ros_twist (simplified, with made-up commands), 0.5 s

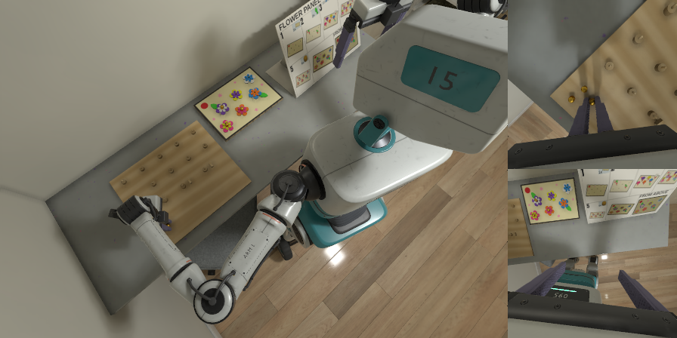R 290 -93 373, 0 0 -100, 0 -100 0, 128. L 172 622 22, 0 0 -100, 94 -34 0, 14. Base. Camera -86 390 930, 33 -13 -94, -43 -90 -2

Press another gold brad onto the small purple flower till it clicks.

right_twist: {linear: {x: 0.000, y: 0.000, z: 0.000}, angular: {x: 0.00, y: 0.00, z: 0.00}}
right_gripper: {position: 0.128}
left_twist: {linear: {x: 0.066, y: -0.074, z: 0.083}, angular: {x: 0.00, y: 0.00, z: -0.24}}
left_gripper: {position: 0.008}
cmd_vel: {linear: {x: 0.000, y: 0.000}, angular: {z: 0.000}}
